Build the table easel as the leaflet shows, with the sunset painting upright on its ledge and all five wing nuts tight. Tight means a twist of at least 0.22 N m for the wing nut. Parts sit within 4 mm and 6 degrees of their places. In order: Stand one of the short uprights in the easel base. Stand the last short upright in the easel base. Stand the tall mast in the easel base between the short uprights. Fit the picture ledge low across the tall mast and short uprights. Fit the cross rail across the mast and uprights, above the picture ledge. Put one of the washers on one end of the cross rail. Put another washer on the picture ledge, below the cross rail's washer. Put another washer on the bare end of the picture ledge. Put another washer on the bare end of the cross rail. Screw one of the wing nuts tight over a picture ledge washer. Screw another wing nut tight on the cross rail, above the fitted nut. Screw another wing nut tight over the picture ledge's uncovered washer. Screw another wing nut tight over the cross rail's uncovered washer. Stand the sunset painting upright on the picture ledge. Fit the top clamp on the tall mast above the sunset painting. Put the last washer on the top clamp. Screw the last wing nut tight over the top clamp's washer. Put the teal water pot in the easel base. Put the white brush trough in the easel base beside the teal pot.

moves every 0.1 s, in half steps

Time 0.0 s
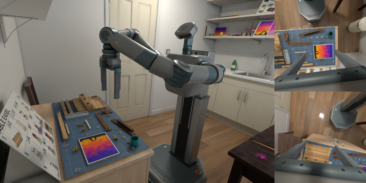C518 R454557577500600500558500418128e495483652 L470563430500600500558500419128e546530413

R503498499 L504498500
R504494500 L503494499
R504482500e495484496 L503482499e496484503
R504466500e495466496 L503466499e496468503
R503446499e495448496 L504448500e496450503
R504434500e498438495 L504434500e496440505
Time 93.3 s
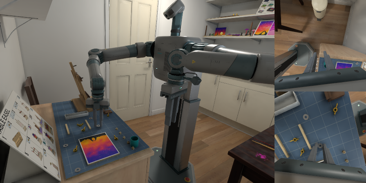C518 R447626460497600499600503502022e428528538 L540581396499600500431500428030e619515364

R471442556467484561500
R465434577463478575500
R459428597463476581500
R456426609465476583500e486502589
R451426620465480581500e491520600
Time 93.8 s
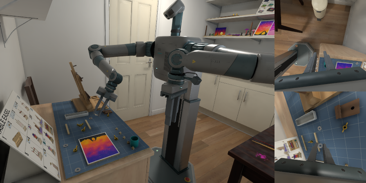C518 R439613475452583472585552509022e423523555 L540580396499600500431500428030e619515364

R450428630467484579500
R452436640470490572500e508572655
R451442646470496564500e529594701
R448454654473500554500e555598744
R446460658476500546500e585578764
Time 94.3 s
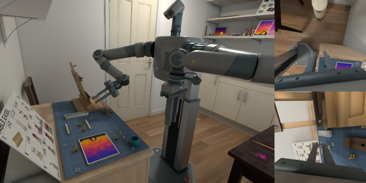C518 R429601502424545453552586499022e426535588 L540580396499600501431500428030e619515364

R444470660483500535500e603536764
R444478660490500525500
R442488660e612454709
R442496658
R440504655
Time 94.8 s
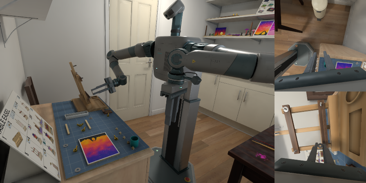C518 R418597534418528451537593492022e447535635 L540580396499600500431500428030e619515364

R438508653
R435514649
R431520643500500500500
R433524623
R435524597
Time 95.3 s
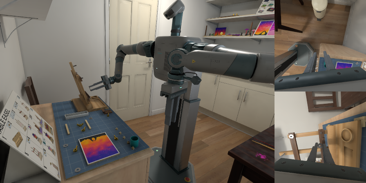C518 R404600563418527450536593491022e466521657 L540580396499600500431500428030e619515364

R447520558
R458516526
R475508506
R488502499
hold
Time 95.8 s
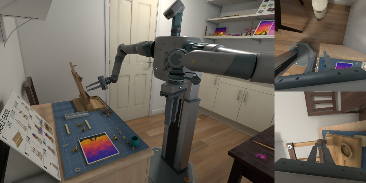C518 R396603570418528450536593492022e468520657 L539580396500600500431500428030e618515364

hold
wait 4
R502498498
hold
R504500498
hold
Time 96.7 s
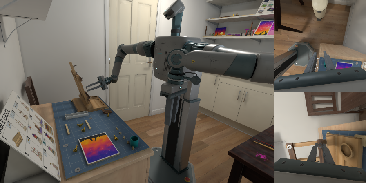C518 R396603570418528451536593492022e467521657 L540580396499600500431500428030e619515364

hold
R502498500
hold
R500498498
R496498496
R491500493
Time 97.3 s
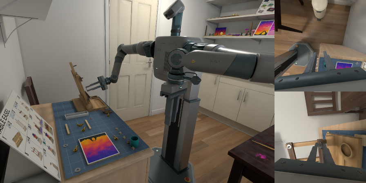C518 R396603569418528450536593492022e467521657 L540580396499600500431500428030e618515364

R487502491
R485502489
R487502491
R491502493
hold
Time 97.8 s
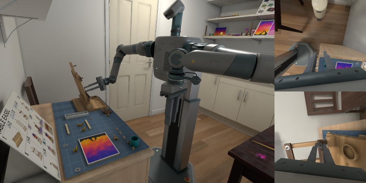C518 R393604567418528450536593492022e465522655 L539580396500600500431500428030e618515364

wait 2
R500498500
R498500500
R494500497
R492502495
R493500493
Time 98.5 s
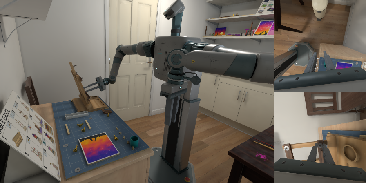C518 R392605567418528450536593492022e464523655 L540580396499600500431500428030e619515364

R492500495
R494500495
hold
hold
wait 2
R496500498
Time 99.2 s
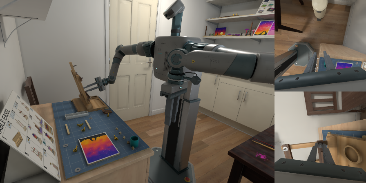C518 R390605566418528451536593492022e463523654 L540580396499600500431500428030e619515364

R491502493
R491502493
R494500495500500500515
R500498500500500500512
hold
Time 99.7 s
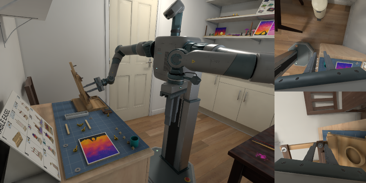C518 R389605565418528450536593492034e462524653 L539580396500600500431500428030e619515364

R502498502
R504498502 L500498500500500500510
R513494509 L488500499
R527490514502500498500 L470502495
R535490517509502487500 L433514488500496500500
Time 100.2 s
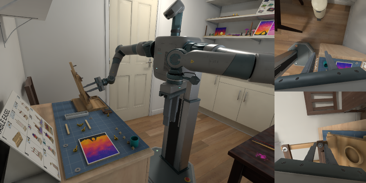C518 R390605566418528451536593492034e463523654 L538581396500600500431500428040e617515363

R539490511516502473500 L403528482500490500500
R538488503521500466500 L397534481500488500500e395520485
R541486496521498464500 L409532484500488500500e409516490
R541484492521498464500 L425526485498488502500e428510494
R543482492521498464500 L433522488498488502500
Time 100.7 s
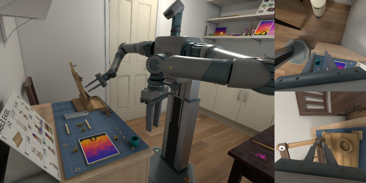C518 R397603567426551456555583503034e471517660 L519586392500600501436501423040e598519360

R545482492521500462500 L435522488500490502500
R549480490522500460500 L431522488500490502500
R551480490524500460500 L431524486500490502500
R555480491524498460500 L429526486500488502500
R563476487526498456500 L423526485500486502500
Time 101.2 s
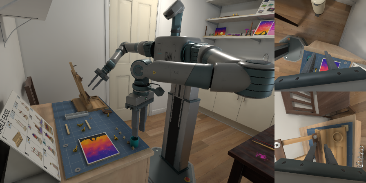C518 R406599565442575467575565515034e472514661 L505591390500600501442501418040e585522361

R579468487531498448500 L409530482498484500500
R592458484533500441496 L395534479498482500500
R612448480538500433500e415500438 L380542475498478500500
R628436477542500429500e401492419 L368546472500476502500e422514519
R628430477538498437500 L358548472500474502500e374522539
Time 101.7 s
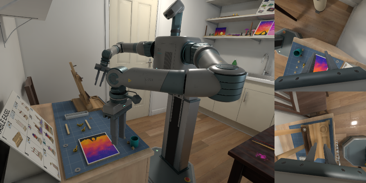C518 R425591562478596486593525525030e461514653 L483599385500600501454501411040e565526364

R616432480530498450500 L354548467498472502500
R588448486521498470500 L352546469498472500500
R559464491 L358546470498472502500
R533480495 L376540473498476502500
R516490497 L398536477498482504500
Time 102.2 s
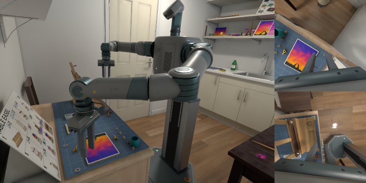C518 R442581559499600500596501529030e451512643 L454609379501600502471502404040e538532376

R506496499500502498500 L433532484
R504498500 L465530491
L488522495498498502500
hold
hold
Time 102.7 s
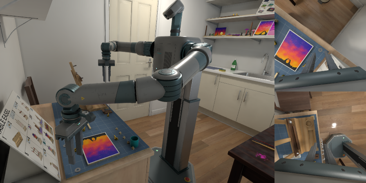C518 R442580559500600500596500528030e451512643 L445615377500600501476501403040e529535382

hold
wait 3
R504498498 L504498498
R504496496
hold
hold
